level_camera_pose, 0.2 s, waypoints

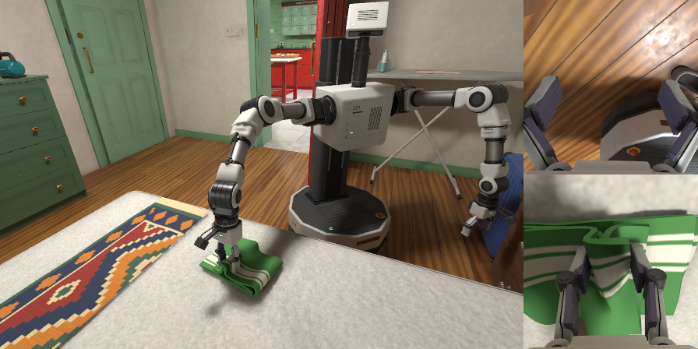R -112 576 582, -3 99 -11, -82 4 57, 40. L 836 715 865, 0 100 0, -94 0 -33, 96. Camera 1122, -1 45 89, 100 3 0
R472644395497599489418504557040 L709679466500600500406500467096

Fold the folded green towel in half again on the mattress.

R470645397496599490418503557053
